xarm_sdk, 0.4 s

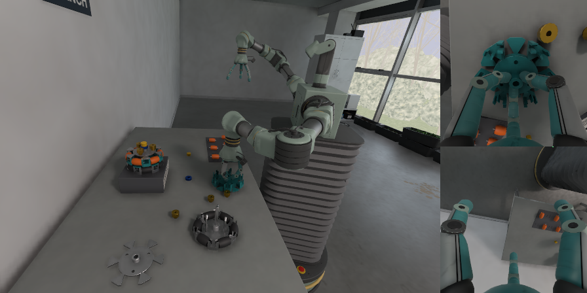R 451 -371 365, 0 0 -100, 0 100 0, 142, tips 0 -82 147, 71 41 147, -71 41 147. L 373 349 36, 0 0 -100, 35 94 0, 17, tips 0 20 145, 12 -6 145, -13 -8 145. Base. Camera 286 1110 513, 16 -90 -41, -98 -20 7
right.set_servo_cartesian([450.5, -370.8, 364.8, -179.8, 0.1, -180.0])
right.set_gripper_position(850)
right.move_thumb(0.0, -81.8, 146.7)
right.move_index(70.7, 40.8, 146.7)
right.move_middle(-70.7, 40.8, 146.7)
left.set_servo_cartesian([372.5, 348.8, 36.2, -180.0, 0.0, 159.8])
left.set_gripper_position(102)
left.move_thumb(0.0, 20.4, 144.9)
left.move_index(12.3, -6.0, 144.9)
left.move_middle(-13.4, -7.8, 145.4)
base.move(0.0, 0.0, 0.0)

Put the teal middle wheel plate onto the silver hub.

right.set_servo_cartesian([449.7, -370.3, 365.4, -179.8, 0.1, -180.0])
left.set_servo_cartesian([370.6, 445.8, 101.3, -180.0, 0.0, 169.5])
left.set_gripper_position(13)
left.move_thumb(0.0, 8.2, 139.3)
left.move_index(-4.3, 2.8, 134.7)
left.move_middle(3.7, 2.8, 134.7)
base.move(0.1, -0.2, 0.0)
